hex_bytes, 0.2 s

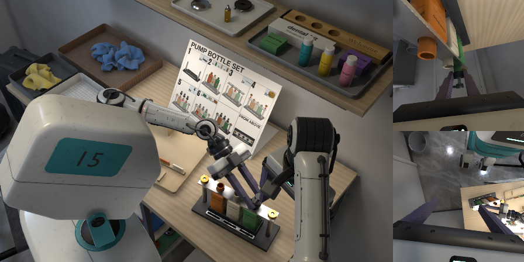R 173 757 432, 0 100 0, -54 0 84, 128. L 160 1063 671, 55 56 -62, 75 0 66, 31. Base. Camera 1226, -1 74 67, 100 1 0

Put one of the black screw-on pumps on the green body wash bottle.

80080080080080080000081A80380A7FE783803CE1800800800
